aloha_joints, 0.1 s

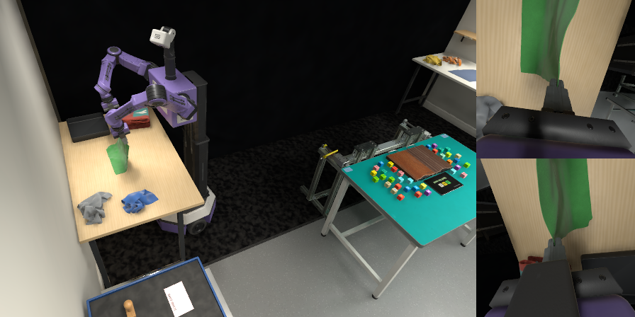R joints 115 58 63 125 -44 -84 2, 374 -151 1022, -16 23 -96, 97 -12 -19, 2. L joints 138 21 35 113 131 60 -69, 403 94 1015, -20 -15 -97, -98 12 19, 2. Torso joints 810. Base. Camera 761 1651 2219, -47 -60 -65, -83 56 8
[2.403, 0.367, 0.610, 1.977, 2.291, 1.045, -1.197, 0.02, 1.999, 1.015, 1.095, 2.190, -0.764, -1.463, 0.027, 0.02, 0.810, 0.000, 0.000, 0.000]

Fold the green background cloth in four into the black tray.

[2.354, 0.368, 0.597, 2.016, 2.286, 1.008, -1.173, 0.01, 1.955, 1.025, 1.057, 2.230, -0.810, -1.413, 0.028, 0.00, 0.810, 0.000, 0.000, 0.000]
